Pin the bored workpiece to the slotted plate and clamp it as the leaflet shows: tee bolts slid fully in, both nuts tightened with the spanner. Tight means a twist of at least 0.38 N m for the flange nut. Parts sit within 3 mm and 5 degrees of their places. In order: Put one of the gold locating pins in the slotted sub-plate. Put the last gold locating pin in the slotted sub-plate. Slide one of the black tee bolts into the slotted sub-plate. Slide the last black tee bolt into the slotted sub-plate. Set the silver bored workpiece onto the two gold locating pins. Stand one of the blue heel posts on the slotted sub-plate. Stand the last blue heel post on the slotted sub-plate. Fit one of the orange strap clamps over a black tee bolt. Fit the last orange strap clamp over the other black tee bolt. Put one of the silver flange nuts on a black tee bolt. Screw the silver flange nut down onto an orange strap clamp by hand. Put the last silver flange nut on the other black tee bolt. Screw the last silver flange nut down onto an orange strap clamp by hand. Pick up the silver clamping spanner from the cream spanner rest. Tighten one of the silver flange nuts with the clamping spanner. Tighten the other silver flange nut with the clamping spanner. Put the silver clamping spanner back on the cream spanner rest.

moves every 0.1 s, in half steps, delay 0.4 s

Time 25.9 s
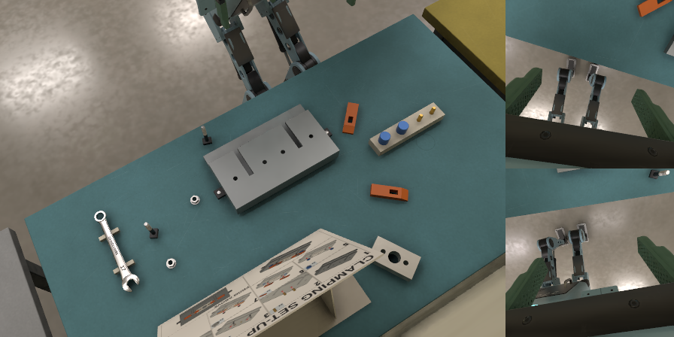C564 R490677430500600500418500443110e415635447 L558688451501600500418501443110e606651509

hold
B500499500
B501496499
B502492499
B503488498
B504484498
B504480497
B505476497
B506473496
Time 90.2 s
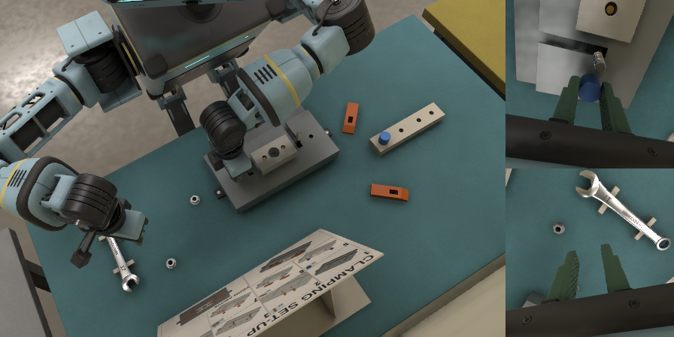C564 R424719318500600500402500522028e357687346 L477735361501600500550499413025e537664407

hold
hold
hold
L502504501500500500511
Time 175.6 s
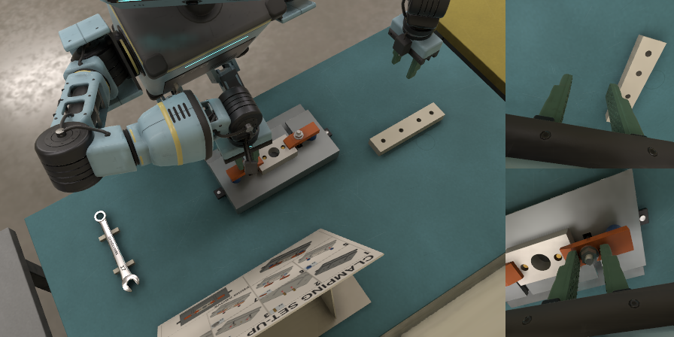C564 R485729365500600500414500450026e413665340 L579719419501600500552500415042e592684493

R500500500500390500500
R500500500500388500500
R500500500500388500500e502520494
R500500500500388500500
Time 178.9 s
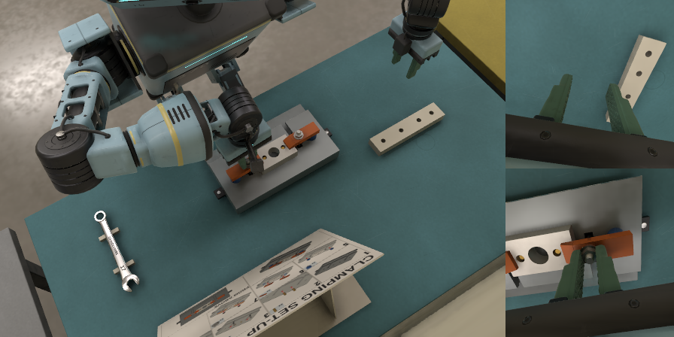C564 R485729365500600500410500455016e413666339 L579719419501600500552500415042e592684493

R498500499498524499500
hold
hold
R498500499499500502512
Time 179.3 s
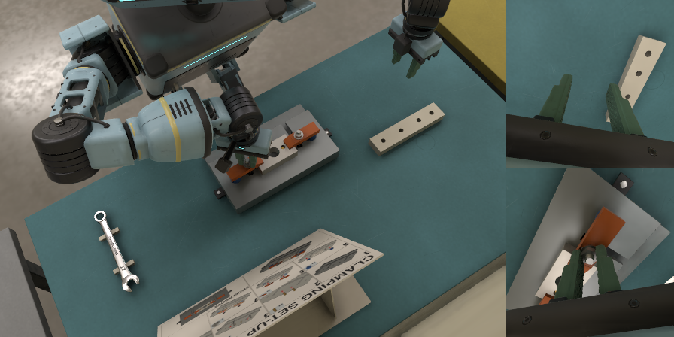C564 R485729365500600500405500531016e413661342 L579719419501600500552500415042e592684493

hold
R500500500500500500500
hold
R500498500
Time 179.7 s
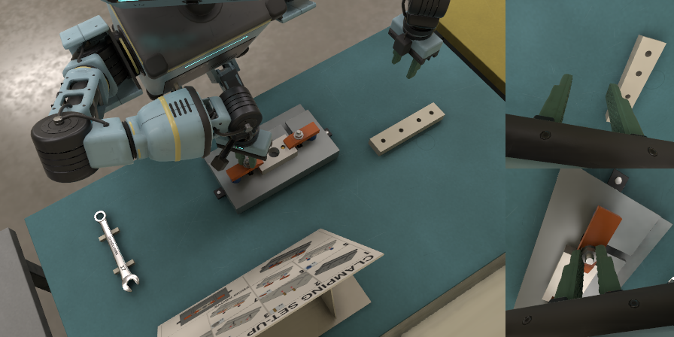C564 R485729365500600500406500535017e413660342 L579719419501600500552500415042e592684493

R500486500
R499470497
R486464491500494500500e479506494
R467466479500488500500e459514489
R440474461500480500500
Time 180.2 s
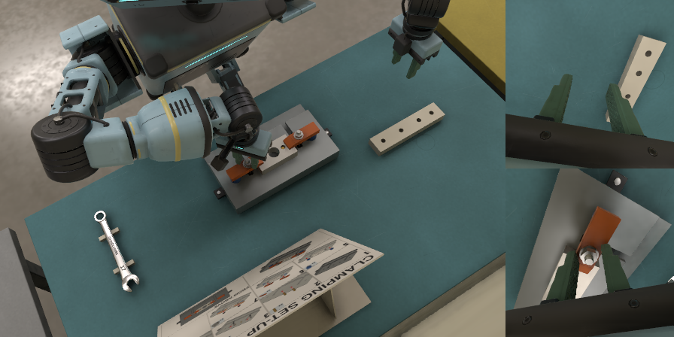C564 R485729365499600500406499535028e413660342 L579719419501600500552500415042e592684493

R416480445500472500520
R402488436500468500500
R400494435500468500500e390530504
R398498435499466502500e393532512
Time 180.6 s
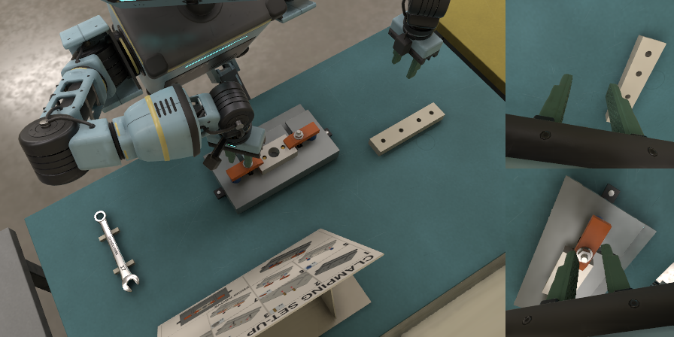C564 R480721361500600500404500529028e408661341 L579719419501600500552500415042e592684493

R398498435499466502500e399536518
R398500435500466500500e404540524
R399502433500466500500e410540529
R398506435499466502500
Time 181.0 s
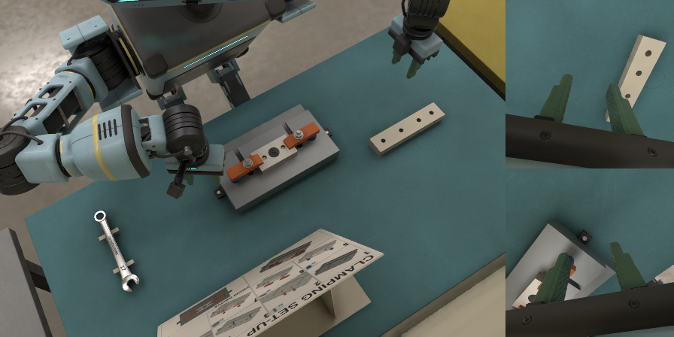C564 R459719348500600500400500506048e385667340 L579719419501600500552500415042e592684493

R398510435499468502500
R401516433499468502500
R405526435499468502500
R418542444499472502500
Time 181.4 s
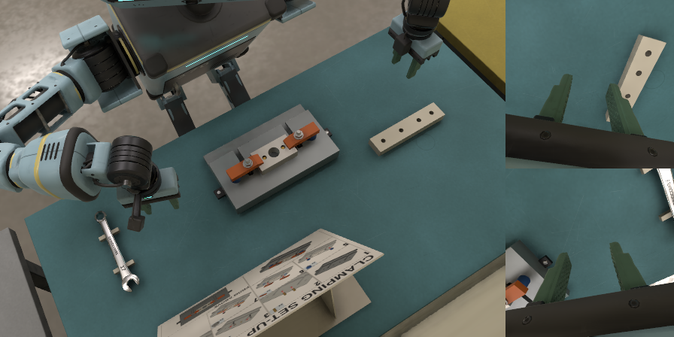C564 R437719333501600500402501480048e364675345 L579719419501600500552500415042e592684493

R435556457500478500500
R465552474500488500500
R488540491
R501522498
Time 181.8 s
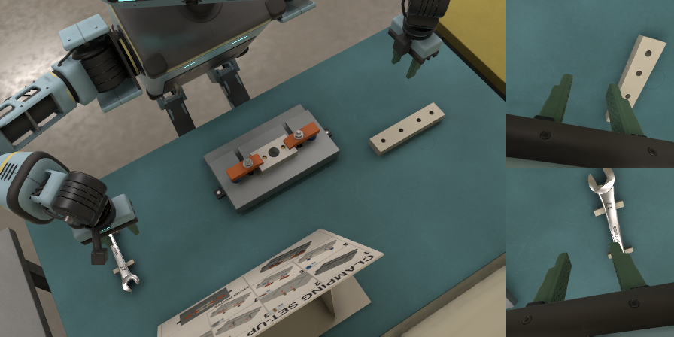C564 R416724319500600500409500458048e350684352 L579719419501600500552500415042e592684493

hold
hold
hold
R500512500
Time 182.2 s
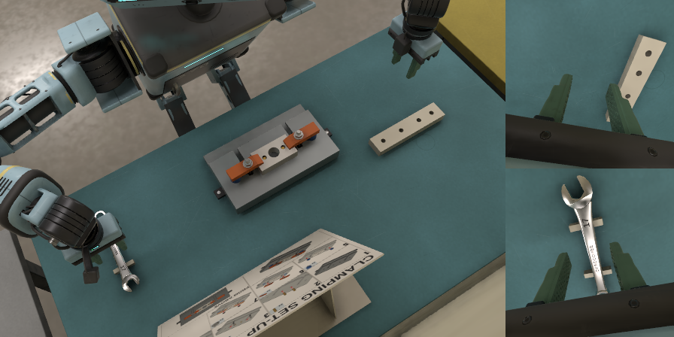C564 R409734315500600501413500451048e345690355 L579719419501600500552500415042e592684493

R500528500
R500542500500498500500e499500504
R498548499e494504504
R499544497498498499500
R500534500
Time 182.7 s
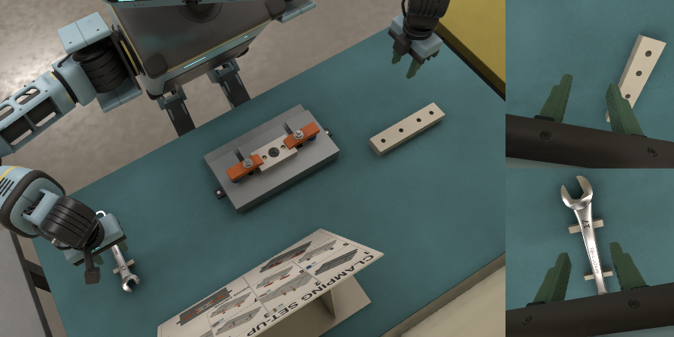C564 R409735315500600500413500451048e345690355 L579719419501600500552500415042e592684493

R500518500
hold
hold
R500500500500500500460
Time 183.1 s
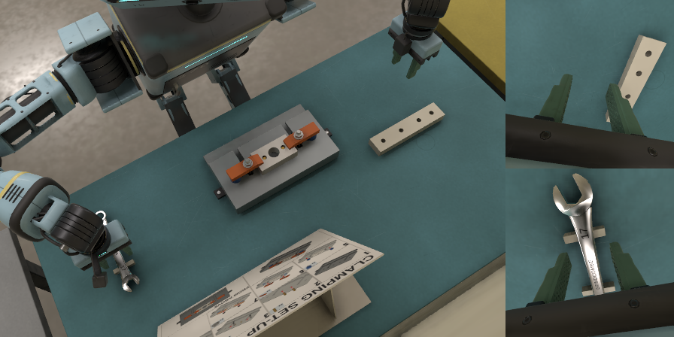C564 R409745315500600500413500450048e344692356 L579719419501600500552500415042e592684493

hold
hold
hold
hold
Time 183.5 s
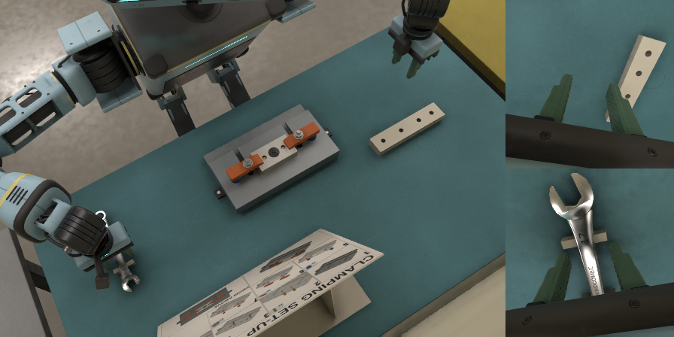C564 R409747315500600500414500450048e344692356 L579719419501600500552500415042e592684493

hold
hold
hold
R500484500
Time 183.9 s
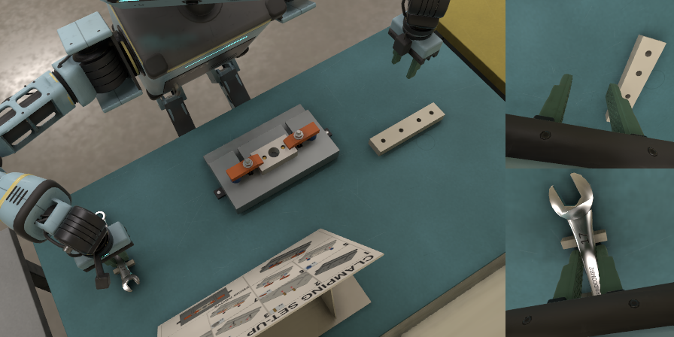C564 R409747315500600500413500450018e344692356 L579719419501600500552500415042e592684493

R502464501
R509432505500496500500
R520410514499490502500
R543406529499480502500
R565418543502470501500e540458472
R584438557502460501500e550450469
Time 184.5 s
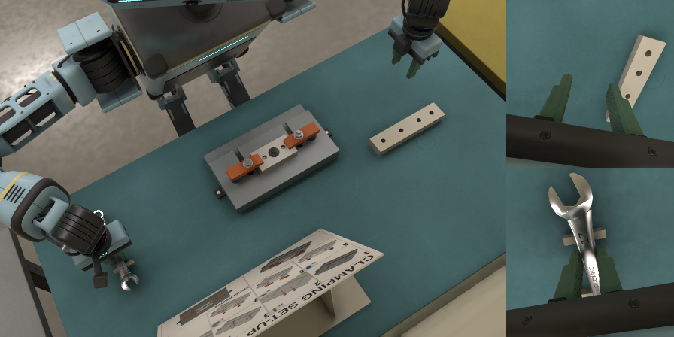C564 R409743315500600500414500450018e344692356 L579719419501600500552500415042e592684493

R594458563500456500500
R599476567500454500500
R599488567502452501500
R601494567503452499500e583466467
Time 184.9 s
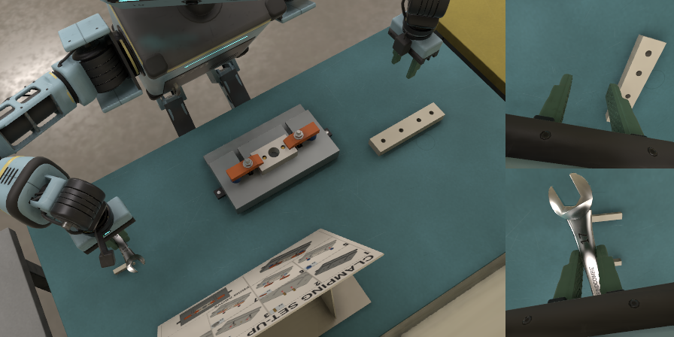C564 R418725321500600500422500438018e349685352 L579719419501600500552500415042e592684493

R601498567501452498500e588468471
R603500568501452498500e597470474
R603500568501452498500e606476478
R604500566501452498500e610476485
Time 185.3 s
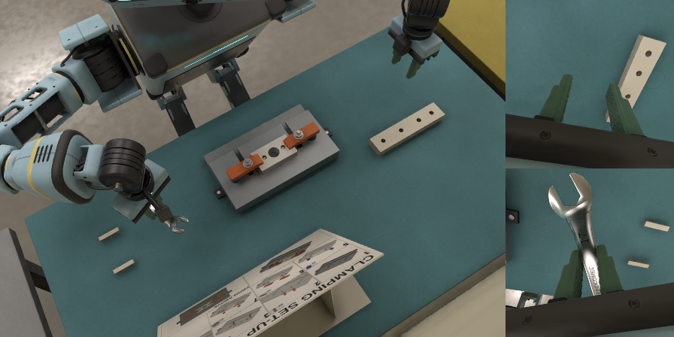C564 R439718335499600499448499415018e364677344 L579719419501600500552500415042e592684493

R603502568501452498500
R601506567500454500500
R602510565500454500500e618494505
R591516559501458498500e605500511
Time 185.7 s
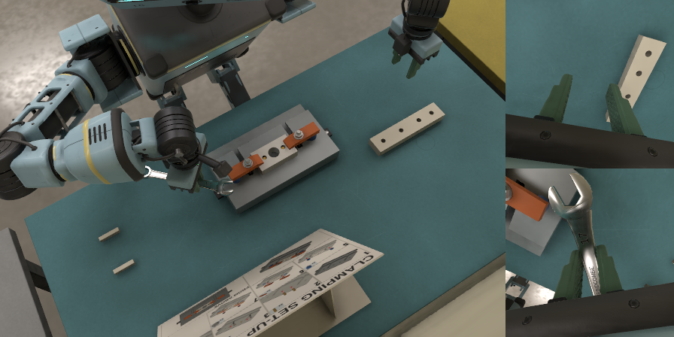C564 R461718349500600500481500402018e385670339 L579719419501600500552500415042e592684493

R576522549501464498500e585506512
R545526529501478498500
R519526511501490498500
R504516501
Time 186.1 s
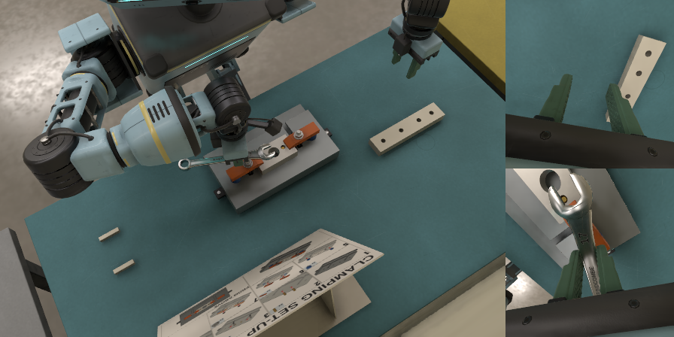C564 R483719364500600500517500401018e411667339 L579719419501600500552500415042e592684493

hold
hold
hold
R502510501
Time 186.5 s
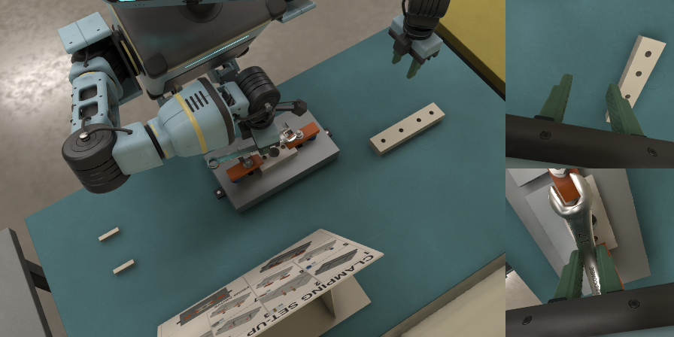C564 R494724372501600500534500406018e423669340 L579719419501600500552500415042e592684493

R504520501
R506520502
R507514505
R508508507
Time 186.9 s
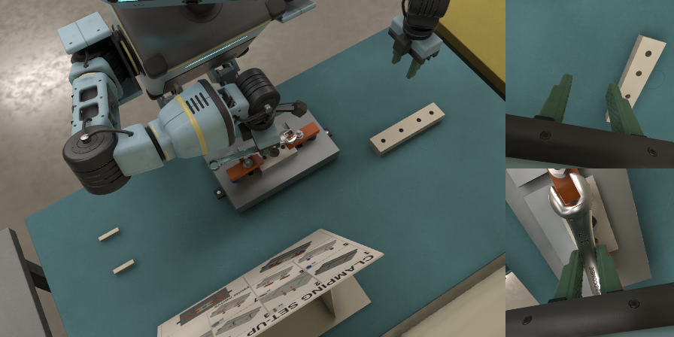C564 R494725372501600500534500406018e423670340 L579719419501600500552500415042e592684493

R512504509
R514504507500500500500
R515504510
R515504512
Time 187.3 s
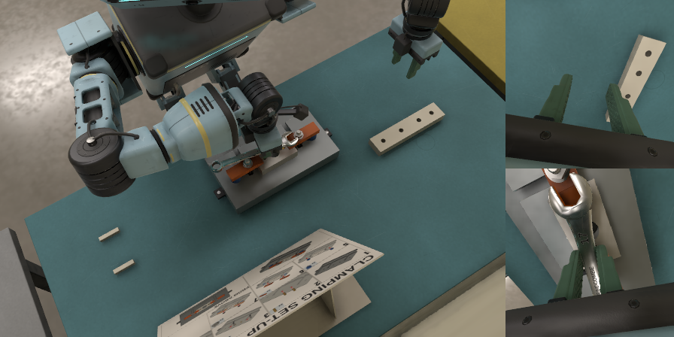C564 R495729372500600500534500406018e425671340 L579719419501600500552500415042e592684493

R512502509
R506500507
R501500503500500500500
hold
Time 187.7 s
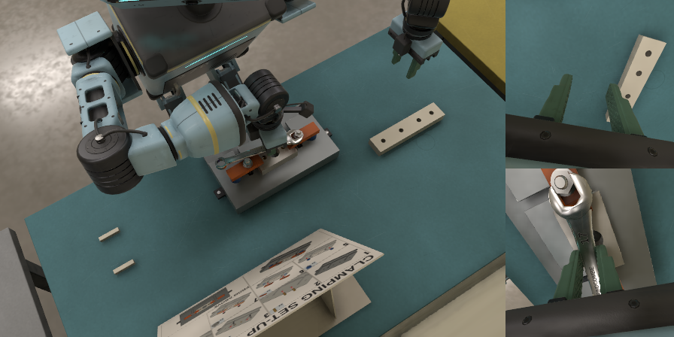C564 R498730374500600500534500406018e428672341 L579719419501600500552500415042e592684493

hold
R495500519500532500500
R492500540500562500500e508472514
R495500547499574502500
R500500547499574502500
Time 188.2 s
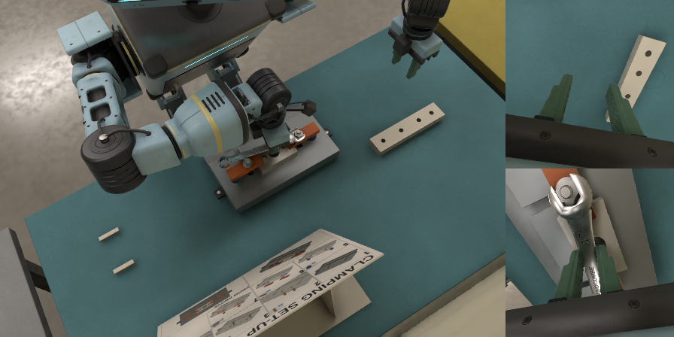C564 R499730375501600500534500406018e430672341 L579719419501600500552500415042e592684493

R507500545500572500500
R512500543501570498500e525474524
R519500541501570498500e528472528
R522500538502568501500e532476529
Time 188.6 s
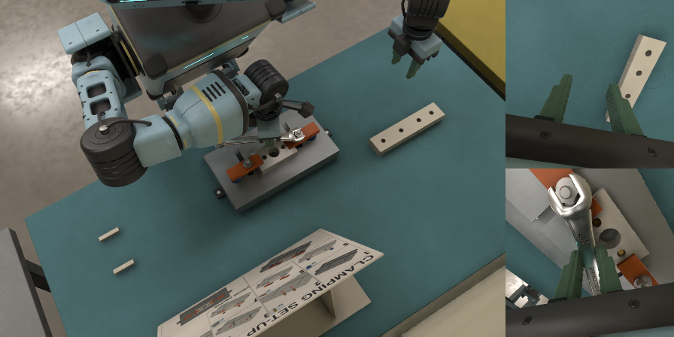C564 R498730381500600499498499400018e432668344 L579719419501600500552500415042e592684493

R526500533502566501500e532480529
R529500530501566498500e531480531
R533500525501564498500e531482531
R535500521500562500500
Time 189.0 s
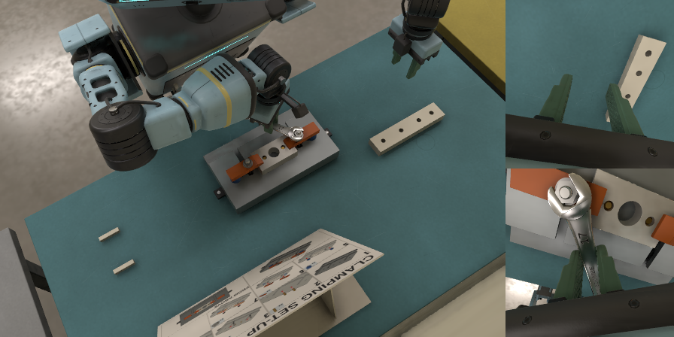C564 R500730390500600499448499415018e437662349 L579719419501600500552500415042e592684493

R536500518500560500500
R538498514501560498500e527510514
R539498510501560498500e527516512
R537498505501554498500e523504517
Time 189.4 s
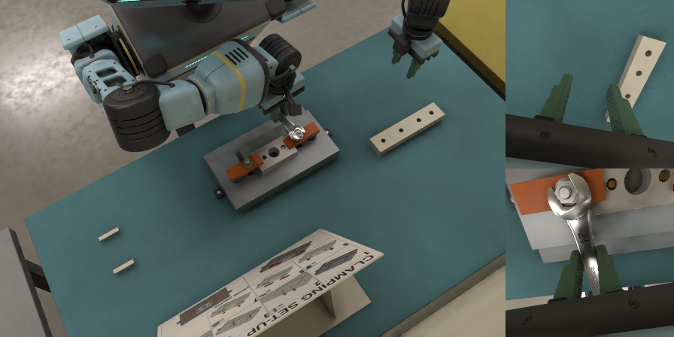C564 R506730397500600499415499448018e443658355 L579719419501600500552500415042e592684493

R526498503501534498500
hold
R508498501501506498500
hold
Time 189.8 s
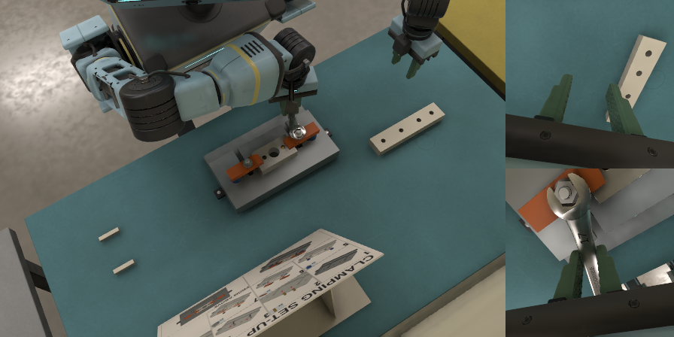C564 R512730400499600499401499488018e450659360 L579719419501600500552500415042e592684493

hold
R503498503501498498500
R500498506501494498500
R496496516501494498500
R494494523
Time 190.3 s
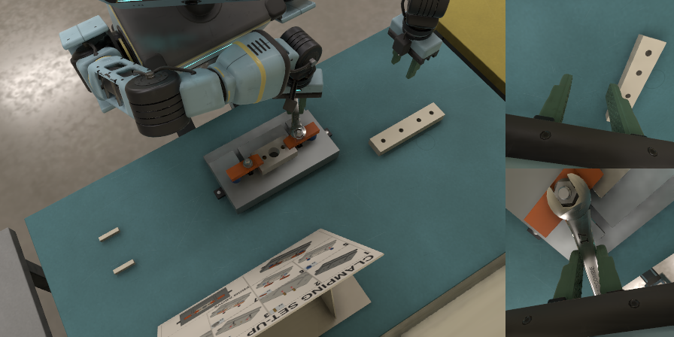C564 R515730400499600499400499501018e451658361 L579719419501600500552500415042e592684493

R493490531
R495486526e502502501
R497474514e500510494
R494464498500494500500
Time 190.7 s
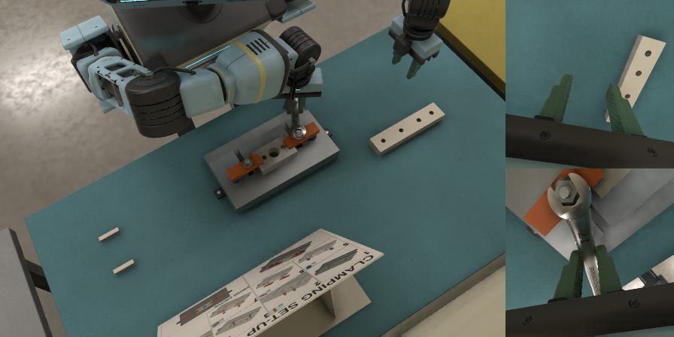C564 R514730400499600498400499499018e451658361 L579719419501600500552500415042e592684493

R470458476500476500500
R442460455500454500500
R415470435502434501500
R401482423502422501500e396522430
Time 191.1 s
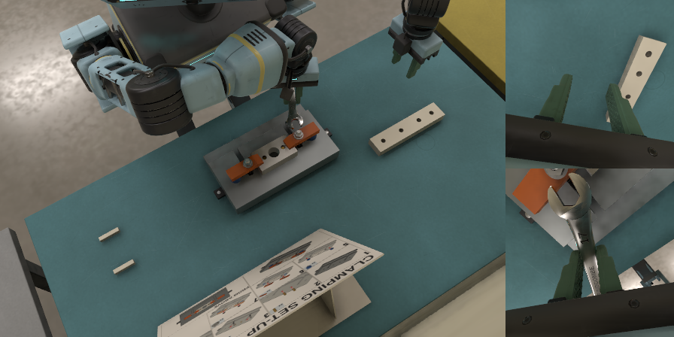C564 R513727406500600499400500498018e452658362 L579719419501600500552500415042e592684493

R396492419499416502500e386528434
R396498419499414502500e381540441
R394502418499414502500e378552450
R396506419499416502500e372546465
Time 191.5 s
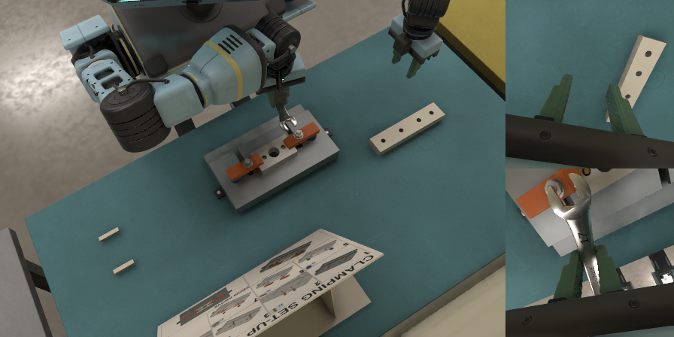C564 R502719397501600499405500467018e439659352 L579719419501600500552500415042e592684493

R403516423499422502500e375538481
R415524435499432502500e392538492
R445530458499456502500e434540495
R477530481499480502500e474526497
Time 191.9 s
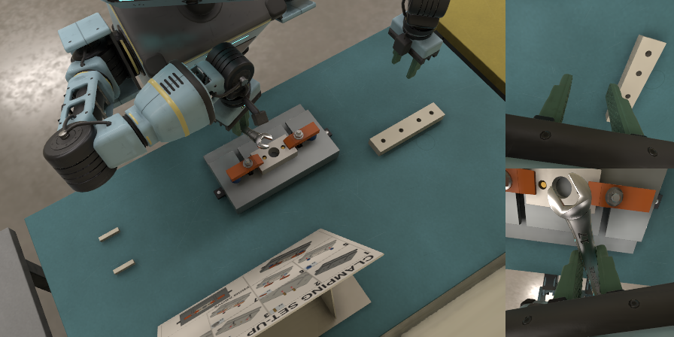C564 R479718379501600500443500418018e413667339 L579719419501600500552500415042e592684493

R496518494
R500506500
hold
hold
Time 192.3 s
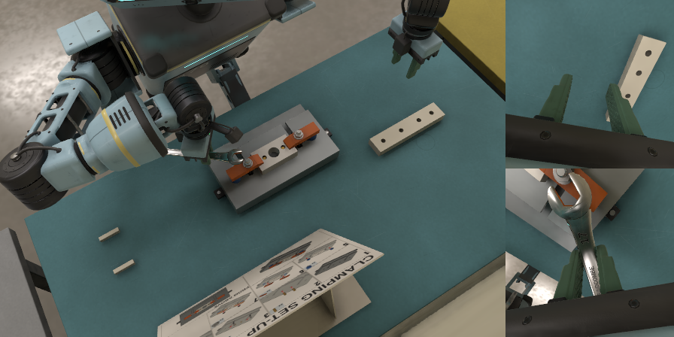C564 R462722365501600500487500401018e391676336 L579719419501600500552500415042e592684493

R503510499500500496500
R506522500501500492500
R506522500500500494500
R506516500
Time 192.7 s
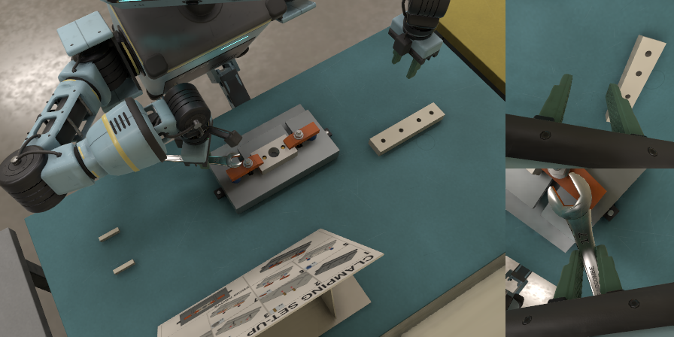C564 R461725365500600499490499400018e390678336 L579719419501600500552500415042e592684493

R509508503
R514504503
R515502501
R518502504
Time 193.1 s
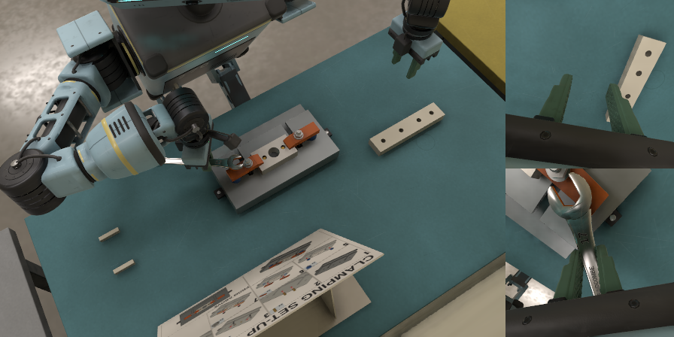C564 R462729365504600499490500400018e389680335 L579719419501600500552500415042e592684493

R518500504
R516500504
hold
hold
